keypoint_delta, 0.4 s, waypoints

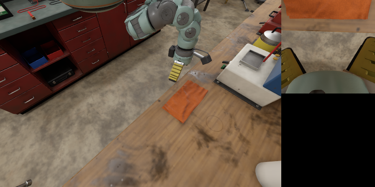R 169 394 354, 5 99 -12, -56 -7 -83, 87. Camera 522, 0 85 52, 100 0 0

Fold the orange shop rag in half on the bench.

R498499501505499500494498497
